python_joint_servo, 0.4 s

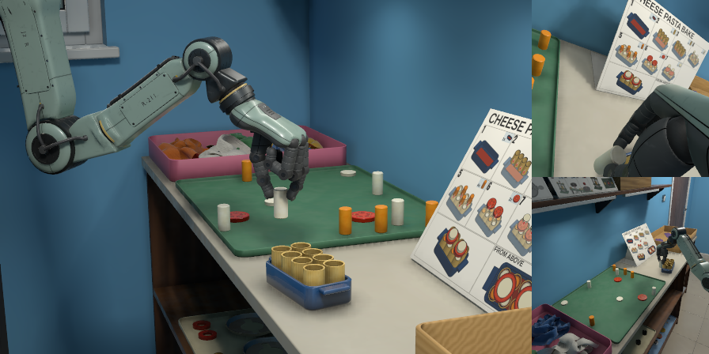R joints 61 2 123 0 -88 1, 325 -407 136, 0 1 -100, 47 -88 -1, 10, tips 20 35 148, 21 74 150, 9 54 76, -13 51 68. Torso joints 755. Base. Camera -686 -1455 501, 66 71 -23, 73 -68 -2
arm.servo_j([1.068, 0.030, 2.145, -0.002, -1.535, 0.012])
arm.gripper.move(0.010)
arm.move_thumb(0.020, 0.035, 0.148)
arm.move_index(0.021, 0.074, 0.150)
arm.move_middle(0.009, 0.054, 0.076)
arm.move_ring(-0.013, 0.051, 0.068)
torso.move(0.755)
base.move(0.000, 0.000, 0.000)

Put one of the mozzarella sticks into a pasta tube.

arm.servo_j([1.206, 0.131, 2.022, 0.075, -1.512, -0.103])
arm.gripper.move(0.000)
arm.move_thumb(0.020, 0.045, 0.146)
arm.move_index(0.023, 0.064, 0.147)
arm.move_middle(0.008, 0.054, 0.076)
arm.move_ring(-0.013, 0.050, 0.068)
